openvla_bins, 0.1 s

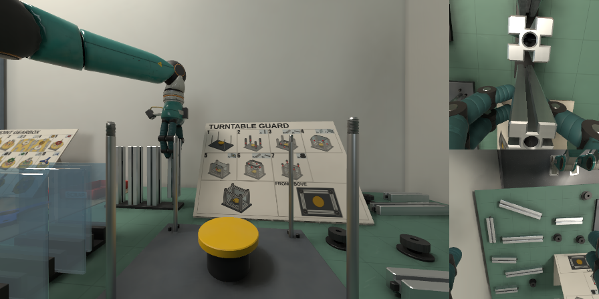R 451 -255 70, 0 100 0, -100 0 10, 126, tips 0 -75 146, 12 74 147, -12 74 147. L -150 10 446, 1 100 0, 10 0 100, 16, tips 0 17 145, 12 -17 146, -12 -17 146. Base. Head 6 0. Camera 174, 0 -100 0

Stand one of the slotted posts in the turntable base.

128 128 128 128 128 128 255 128 128 128 128 128 128 128 128 128 128 126 128 128 128 128 3 128 128 128 128 128 128 128 128 128 128 128 128 128 128
